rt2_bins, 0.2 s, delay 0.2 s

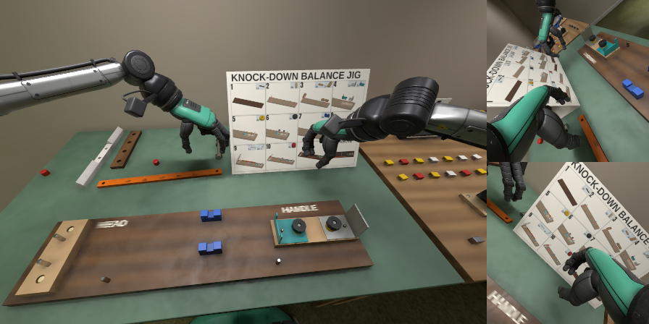R 451 -224 121, 0 1 -100, 98 20 1, 30, tips 15 24 124, 24 70 125, 7 69 125, -10 40 66, -21 39 59. L 508 60 121, -1 0 -100, -1 100 0, 75, tips 15 -2 125, 23 -92 126, 6 -94 125, -10 -40 66, -21 -39 59. Base. Head -5 38. Camera 145 -8 436, 69 -7 -72, -9 -100 1

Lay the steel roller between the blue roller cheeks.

0 128 128 128 128 128 128 174 128 128 128 128 128 128 128 128 128 128 128 128 128 128 128 141 127 124 128 128 128 103 128 122 128 127 135 128 128 136 128 128 128 128 128 128 128 128 128 128 128 128
